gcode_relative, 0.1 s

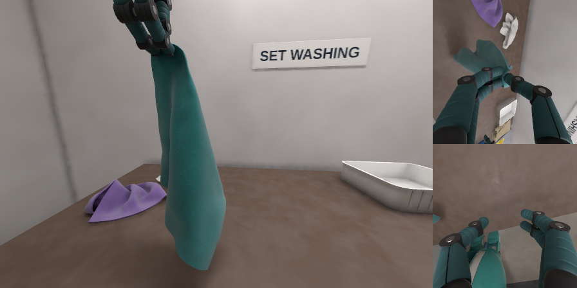R 415 -316 281, 0 1 -100, -20 -98 -1, 55, tips 0 -37 145, 12 35 147, -12 35 147. L 424 125 392, 61 1 -79, 79 1 61, 0, tips 0 6 142, 12 -9 146, -12 -9 146. Base. Head 8 12. Camera 200 13 290, 97 14 -21, 14 -99 0

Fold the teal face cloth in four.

T1 G91 G1 X0.0 Y0.0 Z0.0 A0.0 B0.0 C0.0 S55.0
